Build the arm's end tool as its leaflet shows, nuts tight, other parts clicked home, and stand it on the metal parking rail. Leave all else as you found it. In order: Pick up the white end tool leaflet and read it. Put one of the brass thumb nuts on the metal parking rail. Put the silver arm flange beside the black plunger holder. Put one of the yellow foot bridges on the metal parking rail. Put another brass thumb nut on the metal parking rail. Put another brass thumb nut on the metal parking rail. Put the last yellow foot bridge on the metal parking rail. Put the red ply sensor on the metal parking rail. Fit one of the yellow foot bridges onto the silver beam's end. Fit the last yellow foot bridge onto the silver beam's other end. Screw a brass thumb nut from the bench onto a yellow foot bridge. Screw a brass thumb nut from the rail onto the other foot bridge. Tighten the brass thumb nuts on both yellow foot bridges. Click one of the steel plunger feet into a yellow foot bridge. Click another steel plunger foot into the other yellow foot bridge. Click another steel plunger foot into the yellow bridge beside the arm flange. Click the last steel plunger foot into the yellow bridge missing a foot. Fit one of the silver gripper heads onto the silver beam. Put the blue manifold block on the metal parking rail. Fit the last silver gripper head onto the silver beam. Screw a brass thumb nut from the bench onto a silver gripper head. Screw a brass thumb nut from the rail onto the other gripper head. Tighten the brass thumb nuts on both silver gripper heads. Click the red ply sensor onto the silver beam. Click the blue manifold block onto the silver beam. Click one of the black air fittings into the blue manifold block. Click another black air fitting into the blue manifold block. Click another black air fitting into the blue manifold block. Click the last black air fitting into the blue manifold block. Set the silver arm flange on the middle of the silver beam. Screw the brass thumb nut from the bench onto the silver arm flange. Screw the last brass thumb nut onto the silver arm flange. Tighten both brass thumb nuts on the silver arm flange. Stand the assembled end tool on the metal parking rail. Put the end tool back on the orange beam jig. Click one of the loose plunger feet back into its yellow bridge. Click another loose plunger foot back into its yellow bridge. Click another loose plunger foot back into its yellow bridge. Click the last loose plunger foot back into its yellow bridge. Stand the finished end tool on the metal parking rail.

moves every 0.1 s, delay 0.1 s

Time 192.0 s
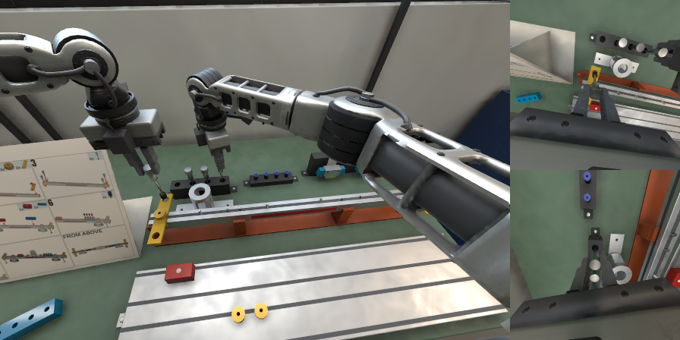C546 R477598355500600500538500407019e537543315 L445578328500600500599500513019e392517279 E493546

R503462499500499500500
R511459497500496500500
R520459495500494500500
R533465493500493500500
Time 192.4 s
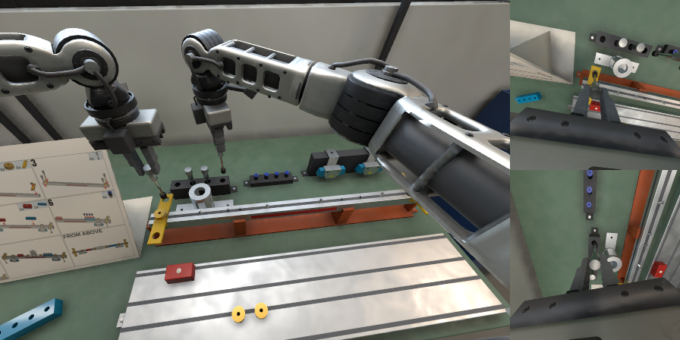C546 R480581354500600500541500409019e540535317 L445578328501600500599500513019e392517279 E493546

R543474490499492499500
R553486488499491499500
R558495486499490500500e562497496
R560501485499490500500e562498491
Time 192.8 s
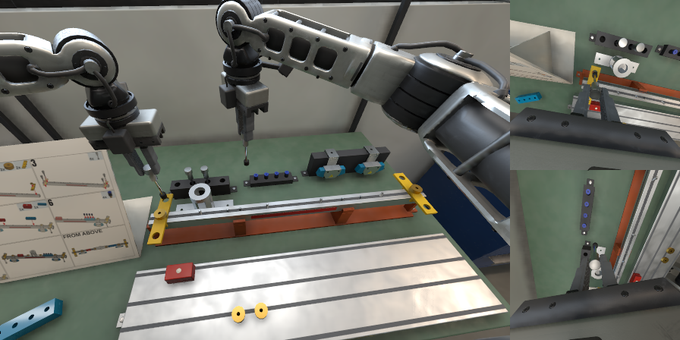C546 R499572350500600500552500415019e559532319 L445578328501600500599499513019e392517279 E493546

R560501485499490500500
R560501485499490499500
R561500485499490499500
R561501485499490500500
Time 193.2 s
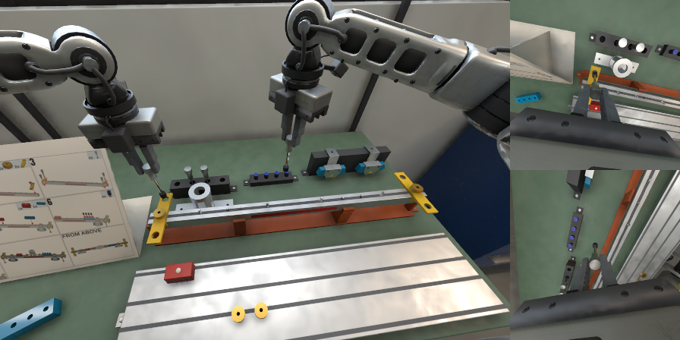C546 R525571343500600500564500423019e585531313 L445578328501600500599499513019e392517279 E493546

R561501485499490500500
R560501486500491500500
R560501486500491499500
R560501485500490499500
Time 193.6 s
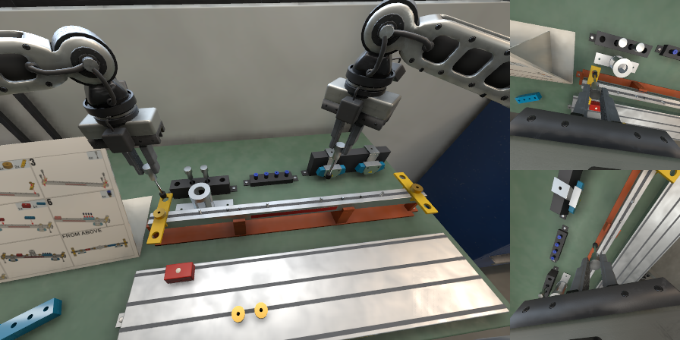C546 R551571337500600500574501433019e607532299 L445578328501600500599499513019e392517279 E493546

R560500485499490500500
R560500486499491500500
R560500486500491500500e525495454
R559500486500490499500
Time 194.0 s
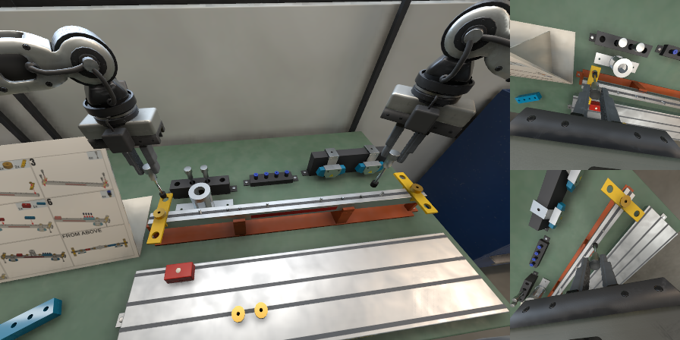C546 R576571331500600500583500444019e621533281 L445578328500600500599500513019e392517279 E493546

R558501485500490499500
R553507487500491500500
R545512489500492500500
R531514493500493499500
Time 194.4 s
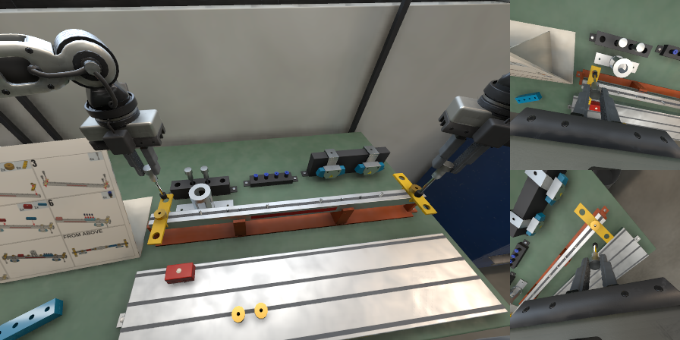C546 R600574325499600500590500456019e629532262 L445578328500600500599500513019e392517279 E493546

R518513496500496499500
R508507499500498500500
hold
R500500500
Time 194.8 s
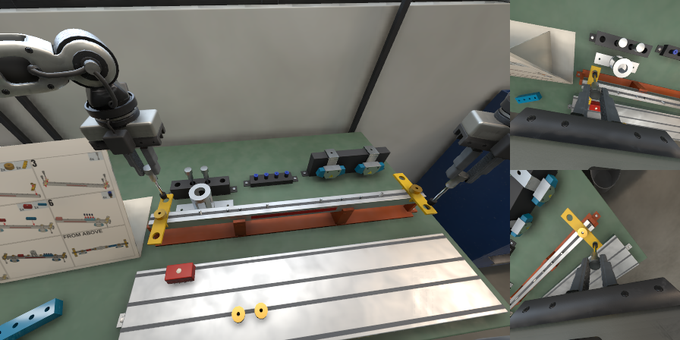C546 R607578324500600500592500461019e630531256 L445578328500600500599500513019e392517279 E493546

hold
hold
R499502499 L500502500
R499504499 L500504501
R499506499501500500500 L500506501
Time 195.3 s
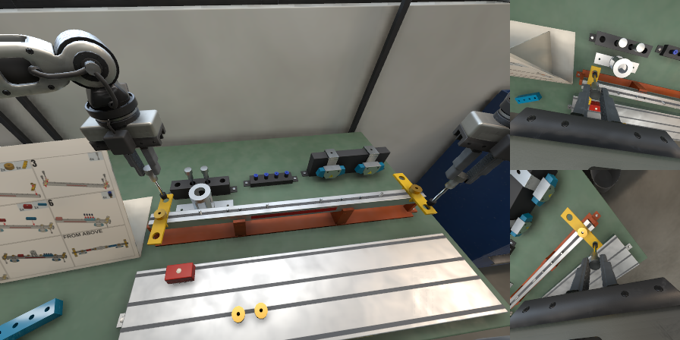C546 R607579323500600500592500461019e630531256 L445579328500600500599500513019e392517279 E493546

R499507499 L500507501
R500508499 L500508500
R500507500 L500507500
R500505500 L500505500
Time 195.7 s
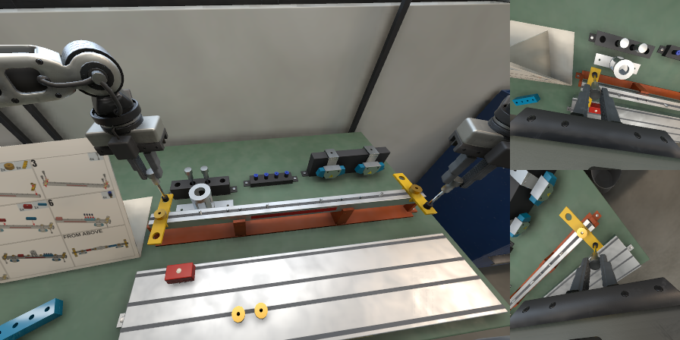C546 R607582323500600501592500461019e630531255 L445582328500600500599500513019e392518280 E493546

R500503500 L500503500
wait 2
R500500500 L500500500
hold
R500501500 L500501500
R500505500 L500505500
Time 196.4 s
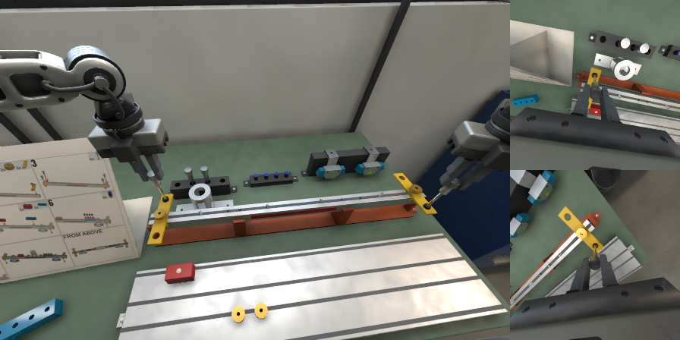C546 R607583323500600501592500461019e630531255 L445583328500600500599500513019e392519280 E493546

R500511500 L500511500
R500519500 L500519500
R500525500 L500525500
R500526500 L500526500
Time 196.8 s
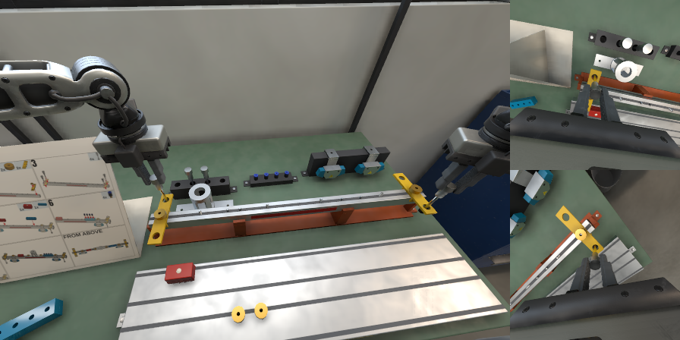C546 R607588323500600500592500461019e630531255 L445588328500600500599500513019e392521280 E493546

R500524500 L500523500
R500519500 L500519500
R500515500 L500516499
R500513500 L499513500
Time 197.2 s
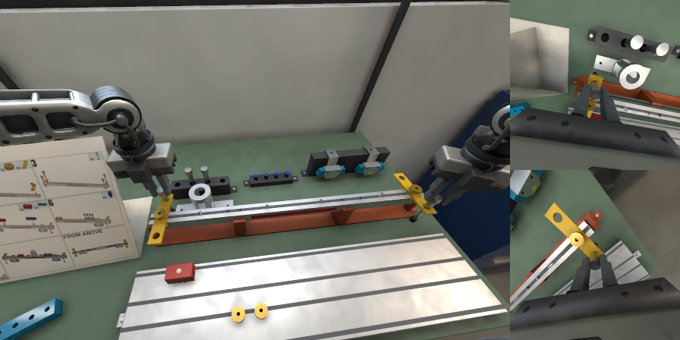C546 R607597323500600500592500461019e630532255 L445597328500600500599500513019e393526282 E493546

R500513500 L500513500
R500511500 L500511500
R500509500 L500510500
R500506500 L500506500
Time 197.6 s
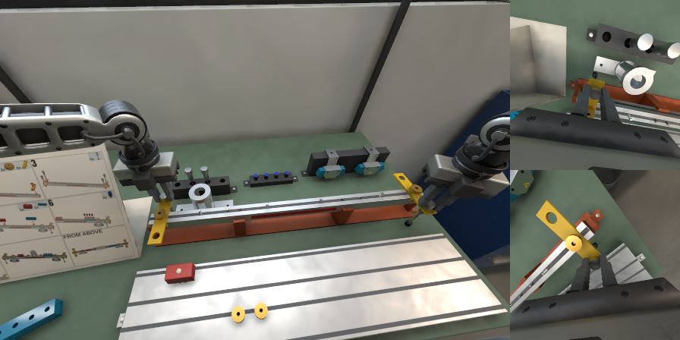C546 R607604323500600501592500461019e630533256 L445604328500600500599500513019e393528282 E493546

R499506500 L500506500
R499506500
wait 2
R499505500 L500504500
R499503500 L500503500
R499501500 L500501500
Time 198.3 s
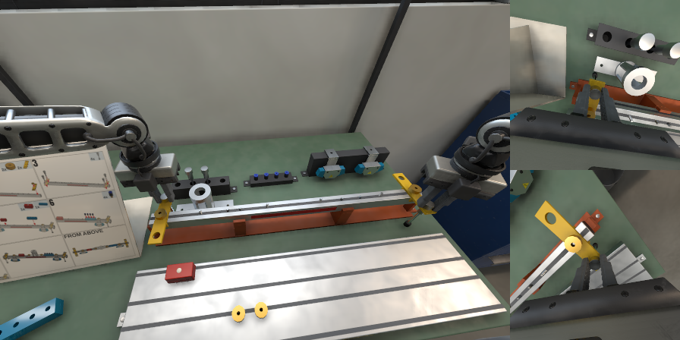C546 R607604324500600501592500461019e630533257 L445604328500600500599500513019e393529283 E493546

R499499500 L500499500
R499498500 L500498500
hold
L500498500
